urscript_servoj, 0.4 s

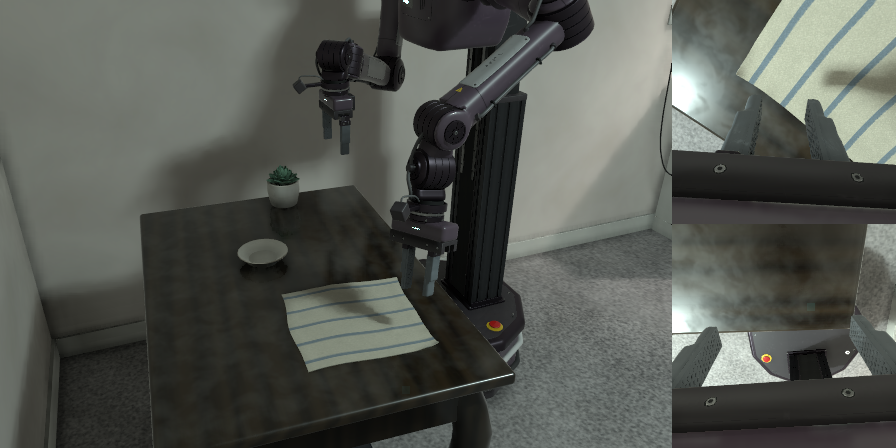R joints 8 -7 -44 102 2 -112 43, 369 68 175, 0 0 -100, 0 -100 0, 110. L joints 46 81 -78 78 -47 -10 111, 414 600 88, 17 20 -97, 45 -89 -10, 36. Torso joints 738. Camera 860 1414 680, -30 -84 -45, -94 35 -1
servoj([0.1376, -0.1211, -0.7763, 1.7776, 0.0271, -1.9592, 0.7589]) # right
rq_move(0) # right
servoj([0.8052, 1.4145, -1.3561, 1.3563, -0.8217, -0.1821, 1.9376]) # left
rq_move(170) # left
set_torso([0.738])

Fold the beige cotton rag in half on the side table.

servoj([0.1366, -0.1205, -0.7752, 1.7789, 0.0269, -1.9593, 0.7578]) # right
servoj([0.8475, 1.3438, -1.4473, 1.0491, -0.8127, 0.0783, 1.9900]) # left
rq_move(151) # left
